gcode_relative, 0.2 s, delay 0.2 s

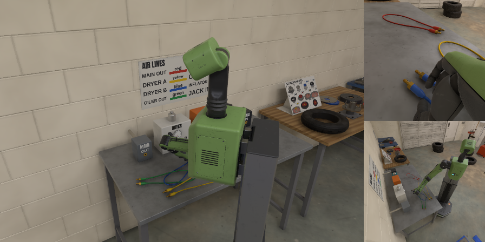R 315 -530 28, 7 -45 -89, -99 -12 -1, 13, tips 17 27 106, 17 67 108, 6 44 74, -10 40 66. Base. Camera -95 781 986, 29 -85 -45, -95 -32 0

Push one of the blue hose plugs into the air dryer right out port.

G91 G1 X0.0 Y0.0 Z0.0 A0.0 B0.0 C0.0 S13.4
